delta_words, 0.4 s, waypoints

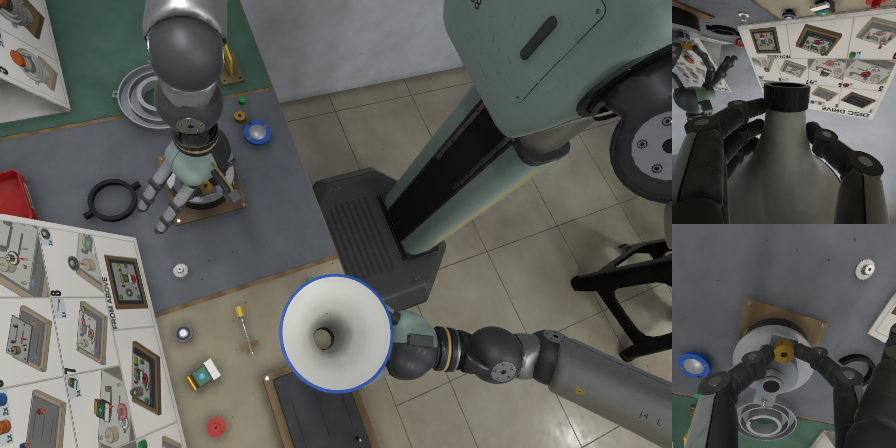R -85 678 308, 0 100 0, -73 0 -68, 16, tips 0 -18 145, 23 100 131, 0 16 146, -23 100 131. L 110 592 58, -99 12 10, -10 -3 -99, 38, tips 0 29 145, 23 -25 146, 0 -26 146, -23 -33 146. Base. Camera 766, 19 92 35, 98 -20 0

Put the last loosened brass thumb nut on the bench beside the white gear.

R near 1 ccw 48 close 16t500513495i500489508m500483493r500490508 L right 0 close 15t500490498i500504499m500508498r500505499 B500500500
